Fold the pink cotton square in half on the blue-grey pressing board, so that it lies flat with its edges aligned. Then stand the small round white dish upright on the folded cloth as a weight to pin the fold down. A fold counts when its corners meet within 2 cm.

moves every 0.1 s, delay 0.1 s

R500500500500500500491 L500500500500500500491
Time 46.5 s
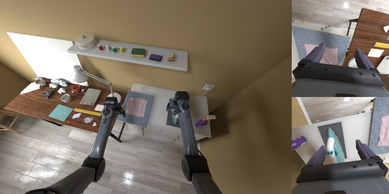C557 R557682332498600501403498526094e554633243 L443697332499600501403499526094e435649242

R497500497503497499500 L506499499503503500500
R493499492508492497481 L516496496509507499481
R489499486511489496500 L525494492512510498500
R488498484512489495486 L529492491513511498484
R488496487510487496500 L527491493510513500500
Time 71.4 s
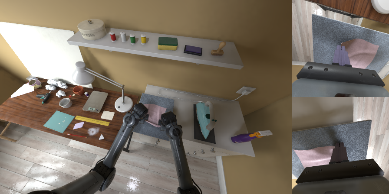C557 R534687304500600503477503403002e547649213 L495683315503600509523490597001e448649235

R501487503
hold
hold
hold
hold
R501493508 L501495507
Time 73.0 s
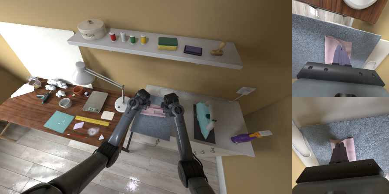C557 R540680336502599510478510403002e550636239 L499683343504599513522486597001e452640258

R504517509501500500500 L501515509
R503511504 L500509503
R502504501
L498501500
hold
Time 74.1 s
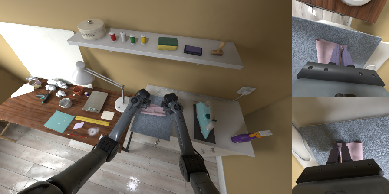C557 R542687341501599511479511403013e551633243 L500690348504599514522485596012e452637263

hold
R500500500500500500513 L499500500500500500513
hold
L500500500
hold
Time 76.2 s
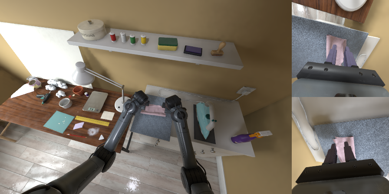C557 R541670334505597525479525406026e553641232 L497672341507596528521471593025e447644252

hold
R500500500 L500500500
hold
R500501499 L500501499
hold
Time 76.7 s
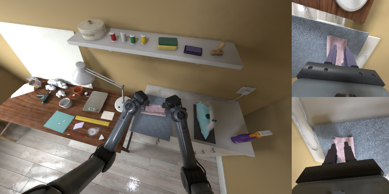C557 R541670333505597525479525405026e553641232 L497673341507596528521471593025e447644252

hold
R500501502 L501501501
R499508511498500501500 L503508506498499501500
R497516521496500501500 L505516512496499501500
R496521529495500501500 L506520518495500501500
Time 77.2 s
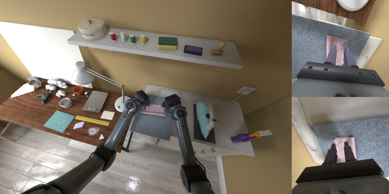C557 R541673336504597522479523405026e552640234 L498675342506596526521474594025e448643254

R496524530495499501500 L506523518494500501500
R497525524496499501500 L506524514495500501500
R498522517497500501500 L505523510497500500500
R499519508 L503520505
R499514502 L501514502
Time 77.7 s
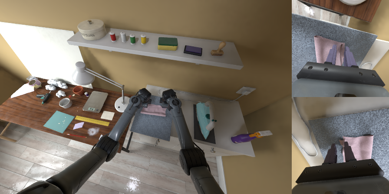C557 R540685349502599514479514403026e550628249 L501688350504598517521482596025e451637263

R500508499 L500508500
hold
R500502499
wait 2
R500503499
R500504498
R500504496 L500503500
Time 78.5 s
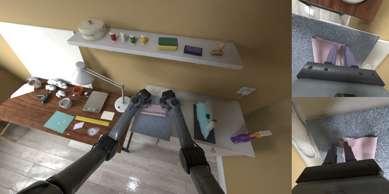C557 R539688349502599515479515403026e550626250 L501690350504598518521482596025e451637264

R500504494 L500503502
R500504492 L500503503
R500504491 L500503503
R501504492 L500503502
R501504494 L500503501
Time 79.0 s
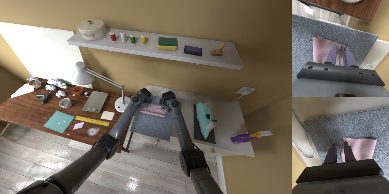C557 R539688347502599515479515403025e551629248 L502690352504598517521482596026e452636265

R501504495
hold
L499503499
hold
R501503498 L499502499
R502499499 L499500499
R503495501 L499498499
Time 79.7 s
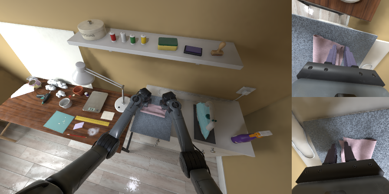C557 R540688346502599515479515403026e551630247 L502690352505598518521482596026e452635266

R505495505 L500498501
R506497509 L501499503
R505502508 L501499504
R503506504 L501500504
R501507501 L501500504
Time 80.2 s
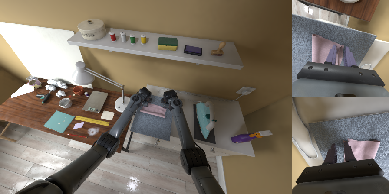C557 R542687349502599515479515403026e552627249 L502689353505598518521482596025e452635266

R501505500 L501501503
L501500503
R501504498 L500500502
R502504497 L500501503
R503504495 L501501503
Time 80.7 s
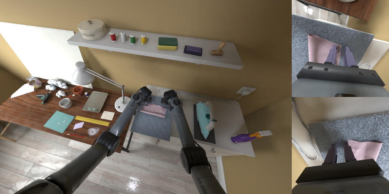C557 R542688350502599515479515403026e552626250 L502689355505598518521482596025e453633268

R503504494 L501500503
R503504493 L501500502
R502504493 L500500502
R502504494 L501500502
hold
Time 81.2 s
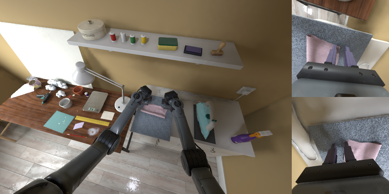C557 R543688348502599515479515403026e552629248 L503690357505598518521482596025e453632270

hold
hold
L501501502
L502501504
L502500504
L502501504
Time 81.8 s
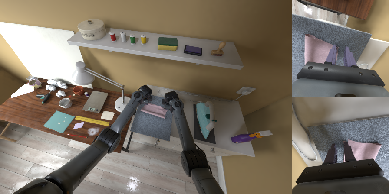C557 R544688347502599515479515403026e552629247 L503690358504598518521482596025e454630271

L502502503
L502503502
L501504501
L501505500
L500506499
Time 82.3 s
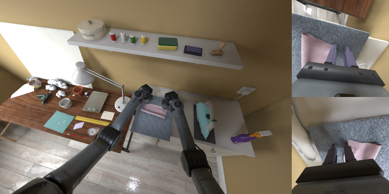C557 R544688347502599515479515403026e552629247 L504690360505598518521482596026e455628273

hold
hold
R500497497 L499499497
R499489496 L499491496
R498480494501500499500 L498482492502500500500
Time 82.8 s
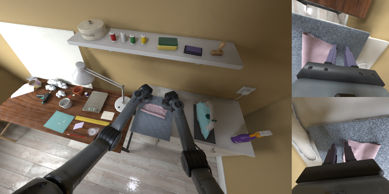C557 R544687347502599515479515403026e552629247 L504689360505598517521482596025e455628273

R497476490503500499500 L497476488503500500500
R496478481504500499500 L494477480503500500500
R495480475504500499500 L493478474504500499500
R495483476503500499500 L494481475504499499500
R496486481503500500500 L496485480503500500500
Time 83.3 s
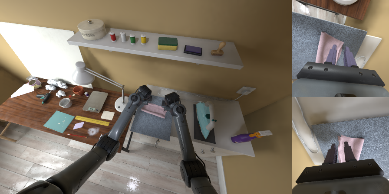C557 R541674338504598521479521404026e552637238 L502677350506597524521476595025e452637264

R498491490 L498491490502500500500
L499497497
hold
hold
hold
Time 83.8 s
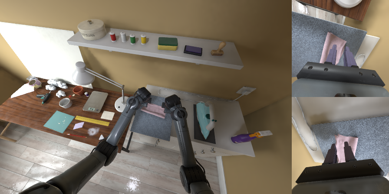C557 R541671334504597523479523405026e552640233 L501674347506596526520473594025e450640259

hold
R500500501
L501500501
hold
hold
hold
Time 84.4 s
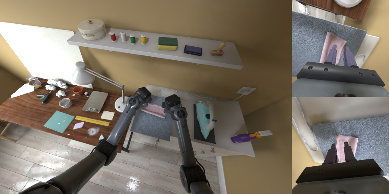C557 R541671334504597523479523405026e552640233 L501674347506596526520473594025e450640259

R505498489502500499503 L487499495500501500503
R509496478504501499507 L474498489500501500507
R512496467505501499500 L465499483499501500500
R515495464506501499512 L460498482499501500510
R518495462506502498500 L457497483500501500500
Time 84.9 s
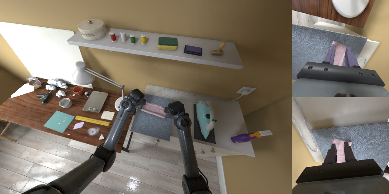C557 R545669324505596529479530407033e554645224 L489673342506596525522474594038e448644253

R518495461506502498500e517512455 L456498482499502501500
R517495460505501499500e515510454 L454499481
R516495460505501499500e511507454 L454499482e497507475
R516496460504501499500e507504454 L454498483500501500500e499506477
R517497460503501499505e504502455 L455498483500501500505e504503480
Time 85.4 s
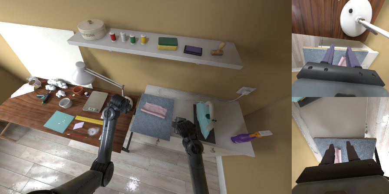C557 R553667304508592538477539411038e561652198 L467672333507597525524475594038e446649238

R517498462502501499500e501499455 L455499483
R517499463502501499500e499497456 L456500482
R514499468e497496461 L461500484499501501500
R512499475501500500505 L470500487499501501497
R507499488501500500505 L484499495e498501496
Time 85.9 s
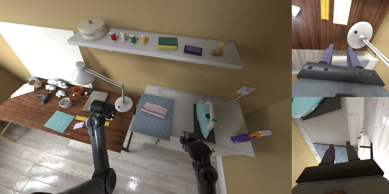C557 R562665283510590542477544413038e560651174 L443671323507597524525475593043e450650229

R502500496501500500505 L495500499
R501500500500500499497
hold
R500500501500500500500
hold
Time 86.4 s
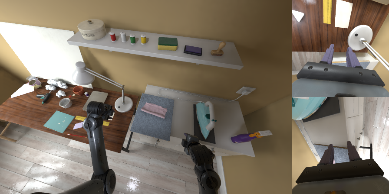C557 R564665279511589543477545414043e560650170 L438671322507597524526475593040e450650227

hold
hold
hold
hold
Le493502497
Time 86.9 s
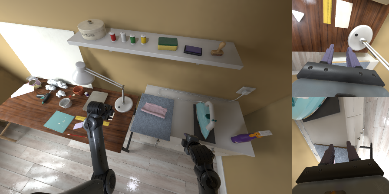C557 R563665280510589544477545414040e559650170 L438671322507597524526475593040e450650227

Le487503496
L499500500
hold
hold
hold
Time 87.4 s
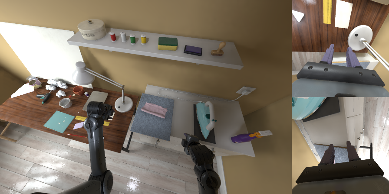C557 R563665280510589544477545414040e559650170 L438671322507597524526475593040e446651226

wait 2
B500505500
B500513500
B500522500
B500530500
B500537500
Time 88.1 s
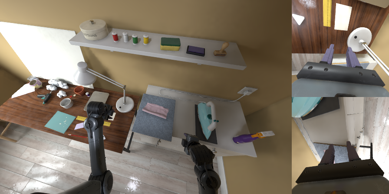C557 R564665280510589544477545414040e557650170 L439671322507597524526475593040e445651227

B500543500
B500550500
B500555500
B500560500
B501564500
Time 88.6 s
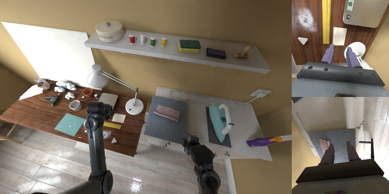C557 R564665280510589544477545414040e559650170 L438671322507597524526475593040e446651226

B501567499
B500568499
B500569500
B500569500
B500569500
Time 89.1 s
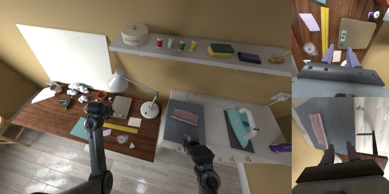C557 R563665280510589544477545414040e559650170 L438671322507597524526475593040e446651226

B500567500
B500564500
B501560500
B501556500
B500550500
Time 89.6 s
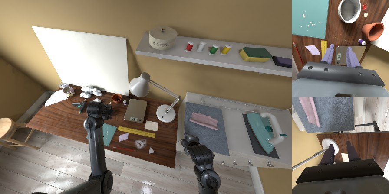C557 R563665280510589544477545414040e559650170 L438671322507597524526475593040e446651226

B500544500
B500537500
B500529499
B500522499
R502500499 B500514500
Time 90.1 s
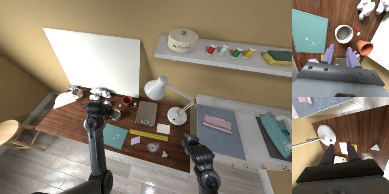C557 R563665280510589544477545414040e559650170 L438671322507597524526475593040e447651226

hold
hold
hold
hold
hold
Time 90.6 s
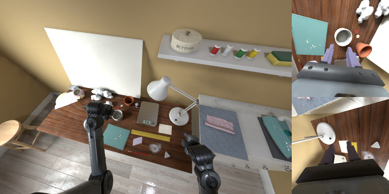C557 R564665279510589544477545414040e559650170 L439671322507597524526475593040e446651226

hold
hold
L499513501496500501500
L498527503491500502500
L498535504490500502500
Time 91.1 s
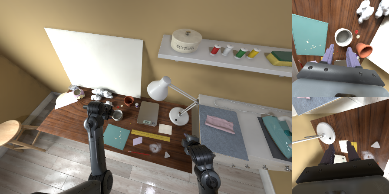C557 R564665279510589544477545414040e559650170 L438673322506597521526478594040e445651227

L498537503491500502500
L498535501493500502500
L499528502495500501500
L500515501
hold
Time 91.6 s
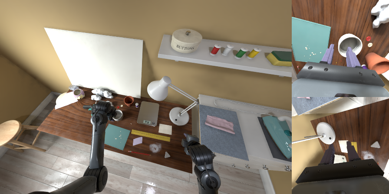C557 R564665279510589544477545414040e559650170 L437692323503600506526494596040e439651232

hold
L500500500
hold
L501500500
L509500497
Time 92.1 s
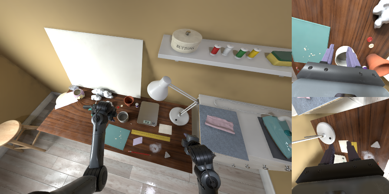C557 R564665280510589544477545414040e559650170 L437693323503600506526494596040e438651231

L519501493
L526502490
L527504490
L519512494
L509520497
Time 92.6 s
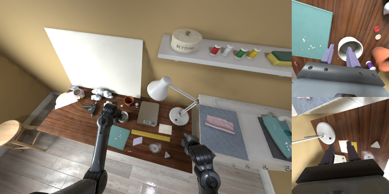C557 R564665279510589544477545414040e559650170 L448695319503600506526494596040e439652228

L502521498
L501516500500500500500
L500509501
hold
L500500500
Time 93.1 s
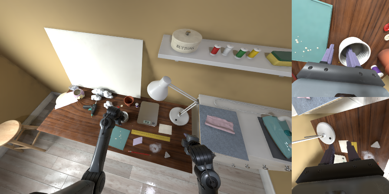C557 R564665280510589544477545414040e559650170 L450703319502600506526494596040e437652227

L500499500500500500460
L500500500
L500500500
hold
hold
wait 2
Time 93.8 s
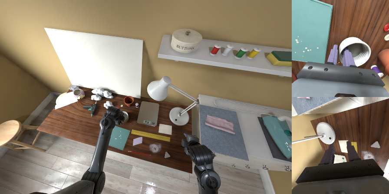C557 R564665280510589544477545414040e559650170 L450703319502600506526494596020e437652227

hold
L500499500
L500491500
L500481500
L501470501501500500500
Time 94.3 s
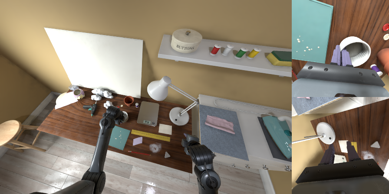C557 R564665279510589544477545414040e559650170 L450701319502600505526494596007e437652227

L504461500502500500500
L512457496
L520459492
L524467491
L524477492
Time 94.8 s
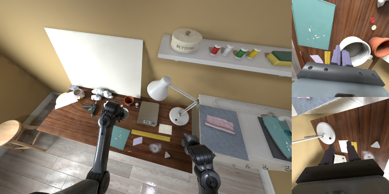C557 R564665280510589544477545414040e559650170 L456680316502600507526492596007e442651227

L515489495
hold
L500499500
L500499500
B500499500
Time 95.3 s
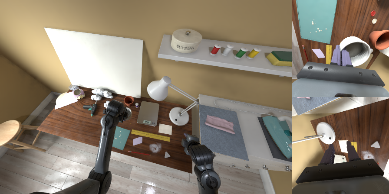C557 R564665280510589544477545414040e559650170 L461675315502600507526493596007e444651228

B500496500
B500489500
B500480500
B500472500
B500465501
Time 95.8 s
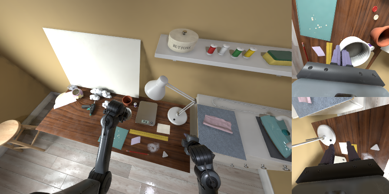C557 R563665280510589544477545414040e558650170 L461675315502600507526493596007e443651228

L501500500501500500500 B500459501
B500452500
B500446500
B500441501
B500438501
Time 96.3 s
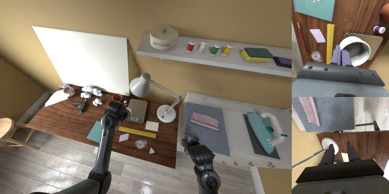C557 R564665280510589544477545414040e556650170 L461675314502600508526492596007e441651228

B499435501
B499432501
B500430501
B500430500
B500430500
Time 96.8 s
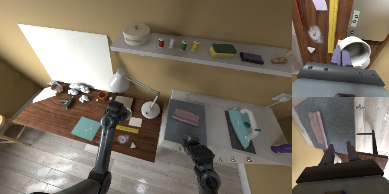C557 R564665279510589544477545414040e555650171 L461676314502600508526492596007e440651229

B499432501
B499434501
B500437501
B500441501
B500446501
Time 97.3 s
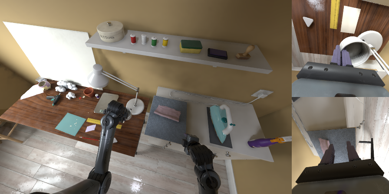C557 R564665279510589544477545414040e559650170 L461676314502600507526492596007e444651228

B499451500
B499458500
B500464500
B500471500
B500479500
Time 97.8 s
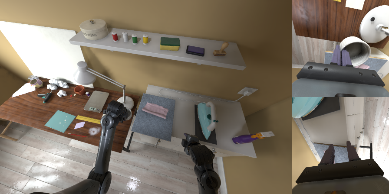C557 R564665279510589544477545414040e557650170 L461676314502600508526492596007e442651228

B500488501
hold
hold
hold
hold
